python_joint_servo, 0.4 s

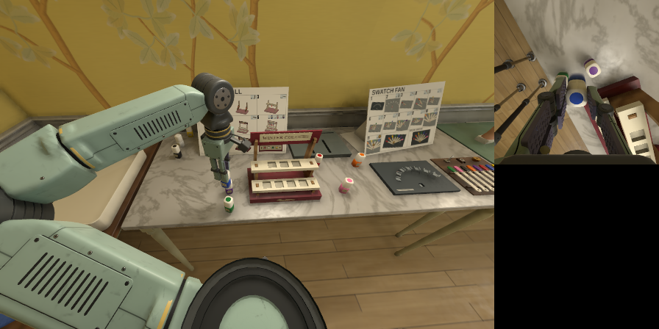R joints -84 109 71 123 64 95 62, 576 110 158, -1 0 -100, 97 -26 -1, 28. Torso joints 616. Base. Camera 237 7 547, 70 6 -72, 9 -100 0
arm.servo_j([-1.465, 1.902, 1.247, 2.148, 1.116, 1.651, 1.075])
arm.gripper.move(0.028)
torso.move(0.616)
base.move(0.000, 0.000, 0.000)

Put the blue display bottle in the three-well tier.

arm.servo_j([-1.177, 1.957, 1.237, 2.030, 1.071, 1.678, 0.734])
arm.gripper.move(0.000)
